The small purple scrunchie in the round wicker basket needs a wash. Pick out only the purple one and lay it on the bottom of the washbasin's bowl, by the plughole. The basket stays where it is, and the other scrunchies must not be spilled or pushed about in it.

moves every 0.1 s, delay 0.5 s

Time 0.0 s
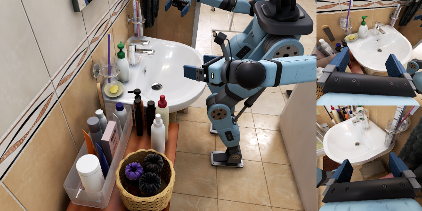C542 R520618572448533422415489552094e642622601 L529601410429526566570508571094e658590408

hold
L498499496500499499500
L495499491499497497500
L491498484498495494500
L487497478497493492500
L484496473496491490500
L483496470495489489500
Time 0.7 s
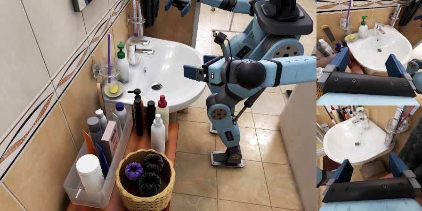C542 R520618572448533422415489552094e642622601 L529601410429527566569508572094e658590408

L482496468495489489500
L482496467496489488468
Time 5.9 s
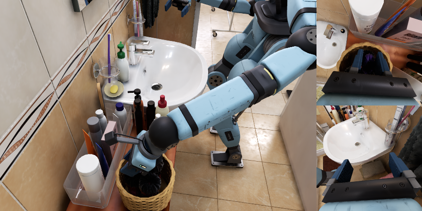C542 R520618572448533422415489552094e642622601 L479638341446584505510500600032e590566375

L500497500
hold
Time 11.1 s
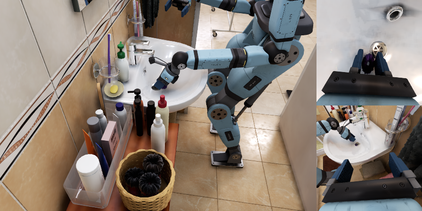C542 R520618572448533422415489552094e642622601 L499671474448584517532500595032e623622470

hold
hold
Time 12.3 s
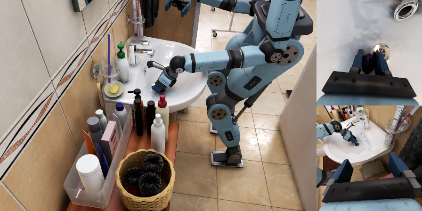C542 R520618572448533422415489552094e642622601 L497675475448584517531500595032e620622473

L500499499
L502493499
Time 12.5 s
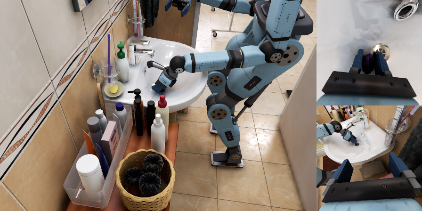C542 R520618572448533422415489552094e642622601 L497675475448584517531500595038e620622473

L505486498
L507480498e509499490
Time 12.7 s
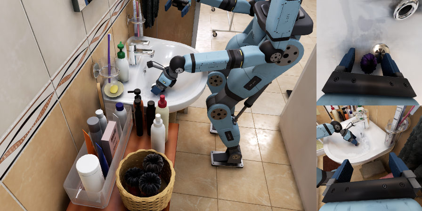C542 R520618572448533422415489552094e642622601 L497675475448584517531500595070e620622473

L509474498e511499488
L512469497501500501500e514498494
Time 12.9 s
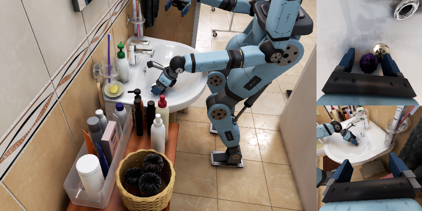C542 R520618572448533422415489552094e642622601 L497675475448584517531500595070e620622473

L515465498e517497498
L517460499501500501500e518496499
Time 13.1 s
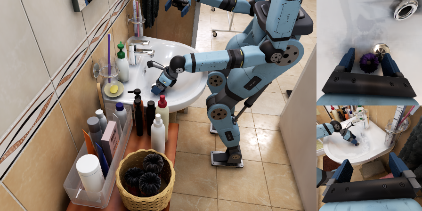C542 R520618572448533422415489552094e642622601 L497674474448584517531500595070e621622473

L519457498501500502500e518496500
L518458498e517497499
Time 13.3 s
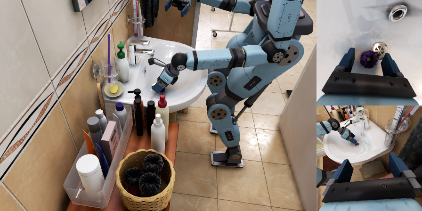C542 R520618573448533422415489552094e642622601 L499669474448584517531500595070e623622471

L516462498500500502500e513497499
L512470499e510497499
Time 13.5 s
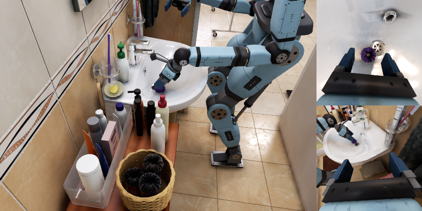C542 R520618572448533422415489552094e642622601 L502663473448583517531500595070e626622470

L509479499
L505489499501500500500
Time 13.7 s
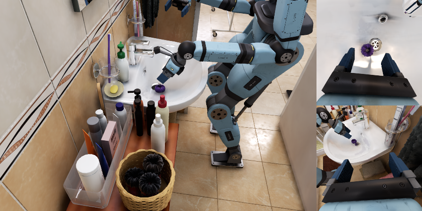C542 R520618572448533422415489552094e642622601 L505654473447583518531500595070e630621470

hold
hold
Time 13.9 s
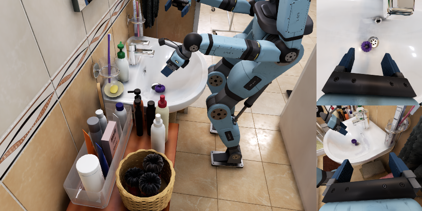C542 R520618572448533422415489552094e642622601 L510644473446582518531500595070e634620469

hold
hold
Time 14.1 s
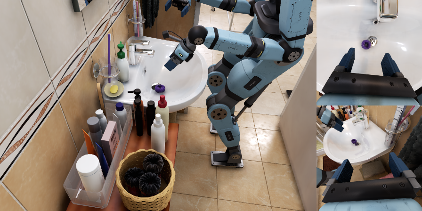C542 R520618572448533422415489552094e642622601 L513637472444581518531501595070e636619469

hold
hold
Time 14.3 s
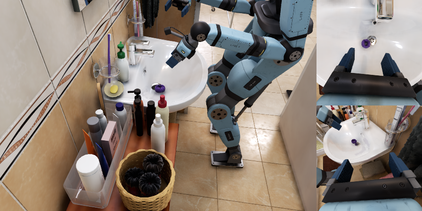C542 R520618572448533422415489552094e642622601 L514634472444581518531500595070e637619469

hold
hold
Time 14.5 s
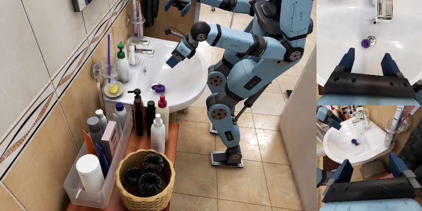C542 R520618572448533422415489552094e642622601 L514634472444581518531500595070e637619469

hold
hold
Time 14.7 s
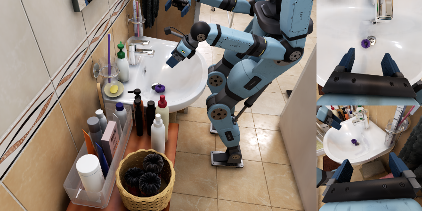C542 R520618572448533422415489552094e642622601 L514634472444581518531500595070e637619469

hold
hold
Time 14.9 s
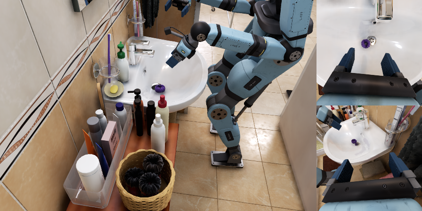C542 R520618572448533422415489552094e642622601 L514634472444581518531500595070e637619469

hold
hold
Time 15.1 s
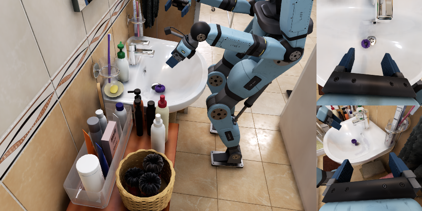C542 R520618572448533422415489552094e642622601 L514634472444581518531500595070e637619469

done
